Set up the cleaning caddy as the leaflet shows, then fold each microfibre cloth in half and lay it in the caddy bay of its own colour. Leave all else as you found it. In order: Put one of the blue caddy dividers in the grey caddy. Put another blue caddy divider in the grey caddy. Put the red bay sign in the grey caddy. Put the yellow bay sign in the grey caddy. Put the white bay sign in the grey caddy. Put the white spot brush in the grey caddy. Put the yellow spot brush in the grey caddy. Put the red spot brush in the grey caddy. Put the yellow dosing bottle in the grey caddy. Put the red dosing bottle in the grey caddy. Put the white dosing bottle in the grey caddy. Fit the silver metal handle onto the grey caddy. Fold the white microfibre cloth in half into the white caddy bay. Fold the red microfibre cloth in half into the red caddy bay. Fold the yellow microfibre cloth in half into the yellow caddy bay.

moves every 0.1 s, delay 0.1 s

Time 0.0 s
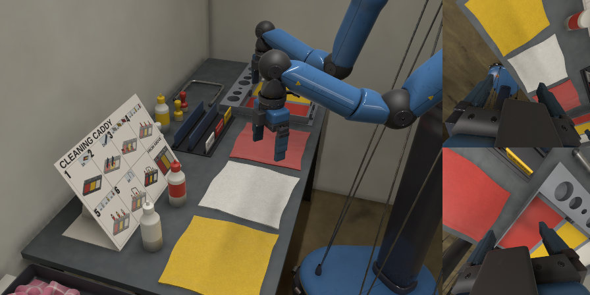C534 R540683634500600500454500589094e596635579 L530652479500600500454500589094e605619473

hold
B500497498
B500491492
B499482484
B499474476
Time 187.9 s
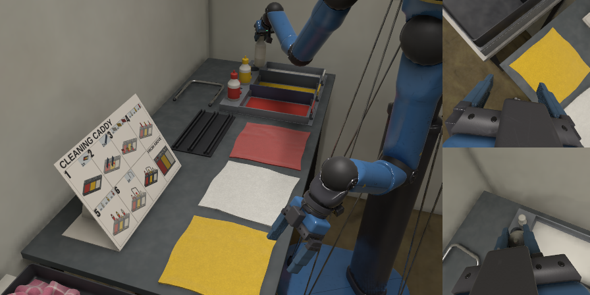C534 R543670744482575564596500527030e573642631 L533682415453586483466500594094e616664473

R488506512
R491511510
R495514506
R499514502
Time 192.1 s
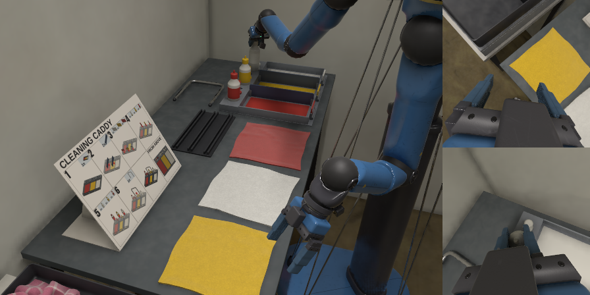C534 R538679749481574564596500527030e571638635 L533682415453586483466500594094e616664473

R501500500
R501499500
hold
R501499501500500499500
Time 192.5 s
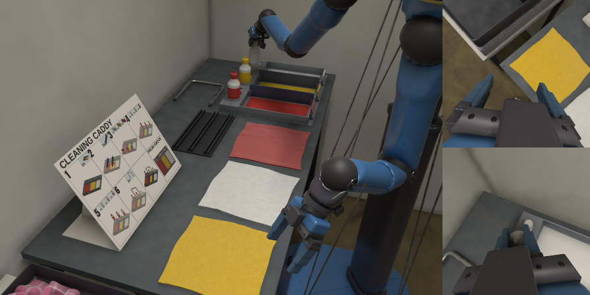C534 R538679749481574564596501527030e571638635 L533682415453586483466500594094e616664473

hold
R500499501
hold
hold
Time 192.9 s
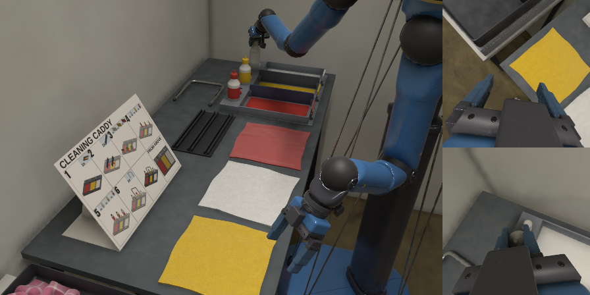C534 R539679750482575564596500527030e571638635 L533682415453586483466500594094e616664473

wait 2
R500501499
R500502499
R500503500
R500503500
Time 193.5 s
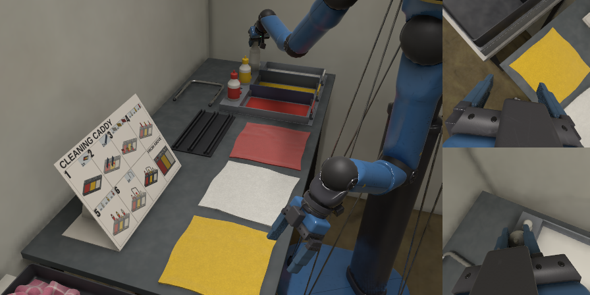C534 R539679750482574564596500527030e571638635 L533682415453586483466500594094e616664473

R500504499
R500506499
R500507499
R500505500
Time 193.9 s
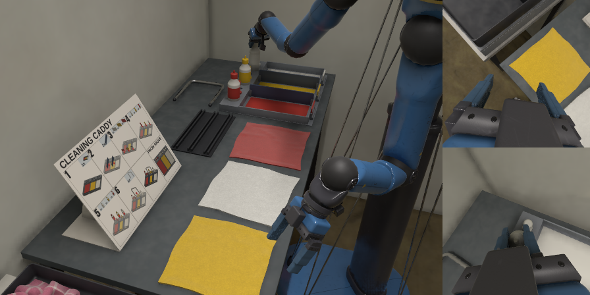C534 R539682750482574565596500527030e571638635 L533682415453586483466500594094e616664473

R500504500
R500503499
R500503499
R500504499
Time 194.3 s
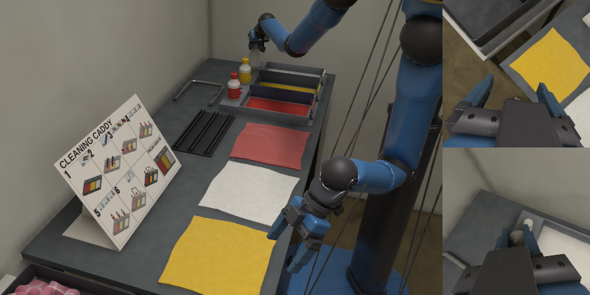C534 R538683750482574565596499527030e571638635 L533682415453586483466500594094e616664473

R500505499
R500504499
R500504500
R500504499
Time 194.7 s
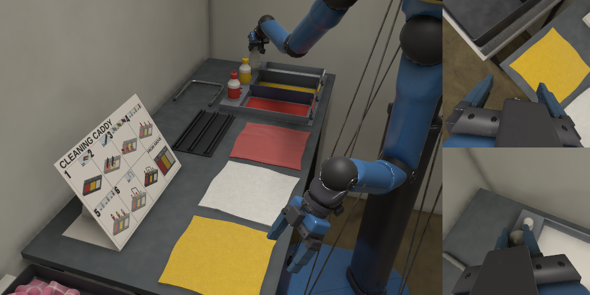C534 R538685750482574565596499527030e571638635 L533682415453586483466500594094e616664473

R500503499
R500504499
R500506499
R500500500
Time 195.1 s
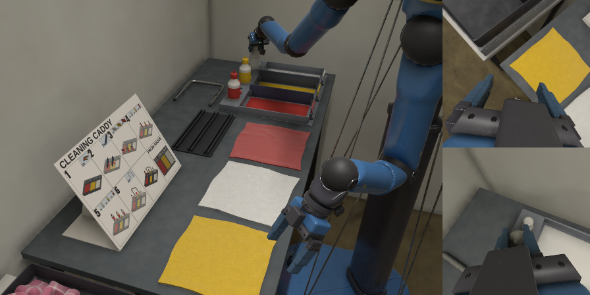C534 R539686750482574565596499527030e571638635 L533682415453586483466500594094e616664473

hold
hold
hold
hold
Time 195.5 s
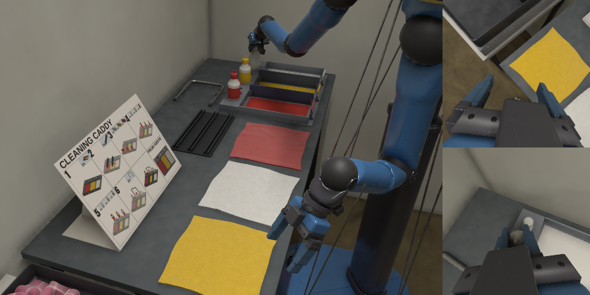C534 R538686750482575564596500527030e571638635 L533682415453586483466500594094e616664473

hold
R500500500500500500517
hold
hold
hold
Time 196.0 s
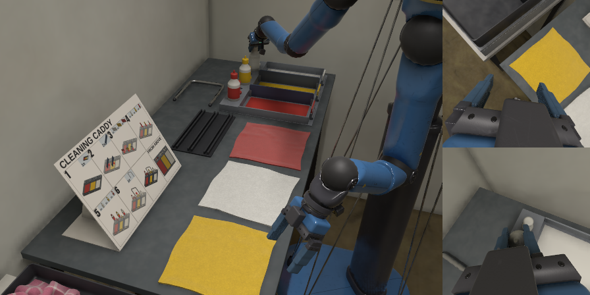C534 R538686750482574564596499527035e571638635 L533682415453586483466500594094e616664473

R500500500
hold
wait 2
R501491496499501500500
R502481493498502500500
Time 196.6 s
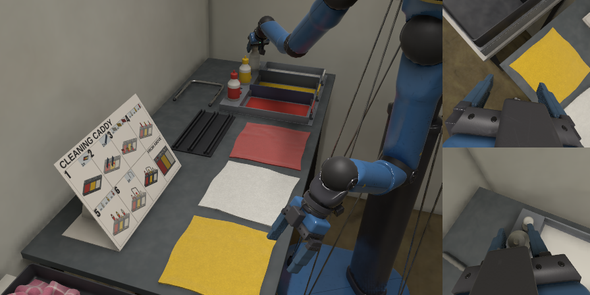C534 R539686749482575564596500527047e571638634 L533682415453586483466500594094e616664473

R504471490497502499500
R505466487495503499500
R501470485494506500500
R496478484494510500500
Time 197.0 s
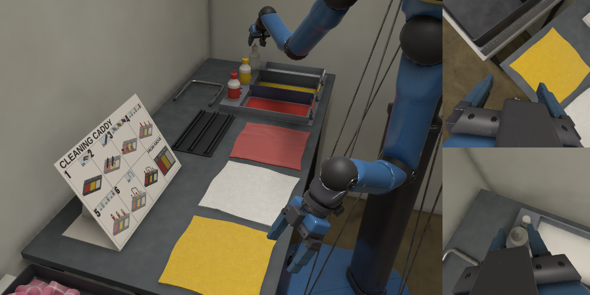C534 R540673744486578561597500522047e570640633 L533682415453586483466500594094e616664473

R493487485493513501500
R490494487492515502500
R488498488492515502500
R488500488492515503500
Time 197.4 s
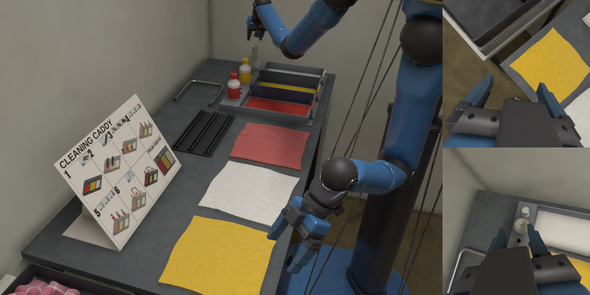C534 R537668739494583555600504505047e567638633 L533682415453586483466500594094e616664473

R488500487492515503500
R488500486492516502500
R487500487492516502500
R488500487492515502500
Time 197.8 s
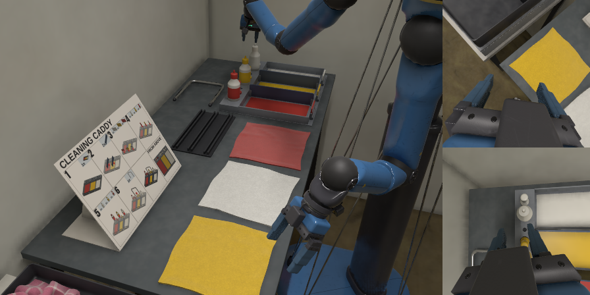C534 R532668733503589545598507481047e561634635 L533682415453586483466500594094e616664473

R487500487492515503500
R488501487492515503500
R488501486492515502500
R487501486493515502500
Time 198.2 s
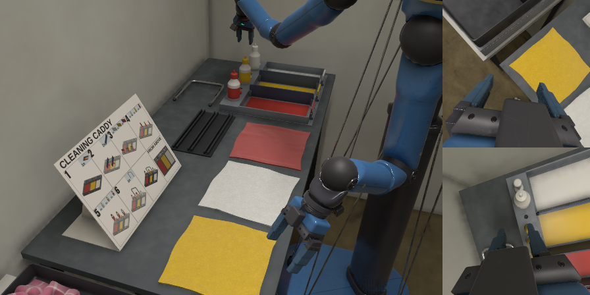C534 R526668727508594532590507457047e556629638 L533682415453586483466500594094e616664473

R487501486493515503500
R487500486492515503500
R488500487492515502500
R487500487493515502500
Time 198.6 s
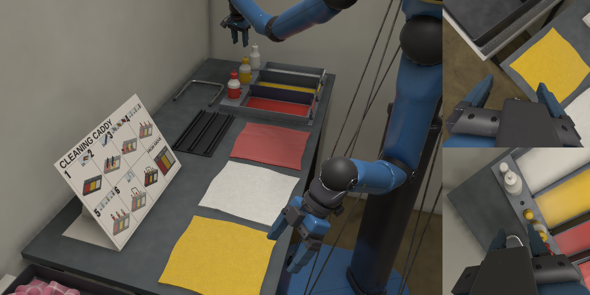C534 R520669721511598519577504437047e552623640 L533682415453586483466500594094e616664473

R486500486494516503500
R485499485497517503500
R485500485499517502500
R485501485499517502500
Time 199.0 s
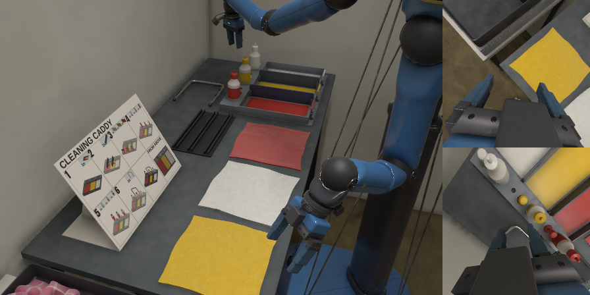C534 R514669715510599508559501419047e548619641 L533682415453586483466500594094e616664473

R484501485499517503500
R484500486500517503500
R485500486500517502500
R484500486499517502500
